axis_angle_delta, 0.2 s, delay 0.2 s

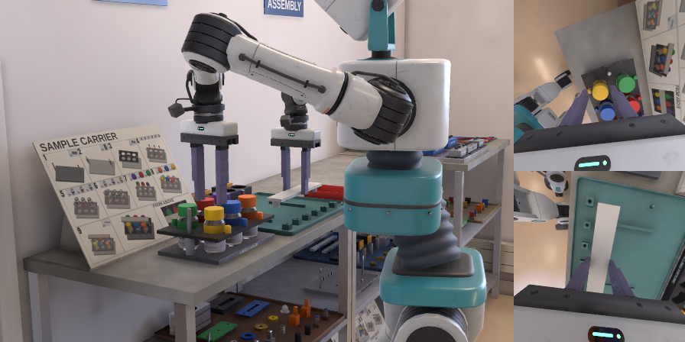R 327 -346 79, 0 1 -100, 97 -25 0, 43. L 428 60 139, 0 0 -100, 91 -41 0, 54. Base. Camera -61 1422 446, 27 -95 -17, -96 -27 -2

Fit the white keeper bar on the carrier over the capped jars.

right position: 2.6 7.2 6.5; rotation: -0.80 0.56 0.19 0.2; gripper: 3.4
left position: 1.8 6.1 2.1; rotation: 0.01 1.00 0.04 0.2
base: 0.0 0.0 0.0
